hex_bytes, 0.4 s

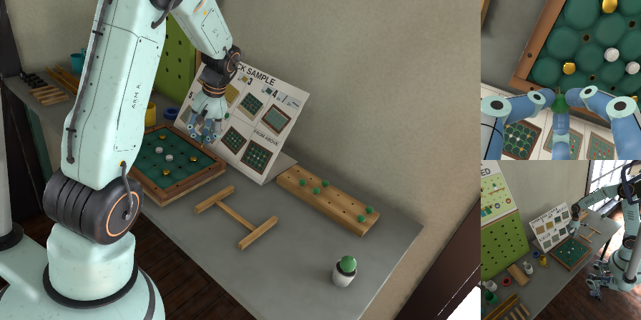R -42 551 851, -12 99 8, -72 -15 67, 15, tips 0 -16 146, 13 7 146, -14 8 146. Base. Camera 678, 7 59 81, 99 -12 0

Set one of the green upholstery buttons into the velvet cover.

8AFC258F4800800800FFA8008008008018118057FA7F2800800800800
